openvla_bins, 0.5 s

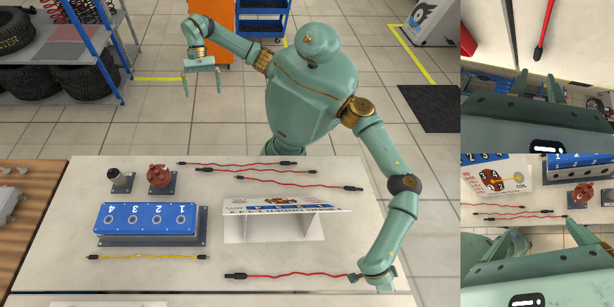R -104 -237 827, 9 90 44, -98 15 -10, 110. L 559 435 786, 61 43 67, 1 -85 53, 38. Base. Camera 957, 1 -54 -84

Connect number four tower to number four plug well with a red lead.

128 128 128 128 128 128 255 124 138 138 128 128 128 88 128 128 128
